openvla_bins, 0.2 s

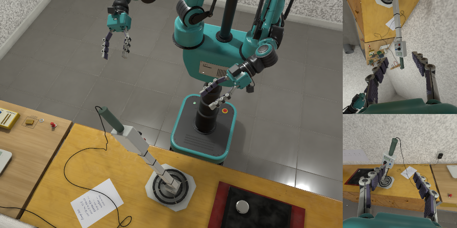R -220 -231 1043, -10 99 -13, -91 -4 41, 82. L 141 -58 1005, -78 59 18, 32 63 -70, 71. Camera 2173, 0 -51 -86

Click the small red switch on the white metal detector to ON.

131 152 121 139 134 121 168 107 141 135 114 151 119 141
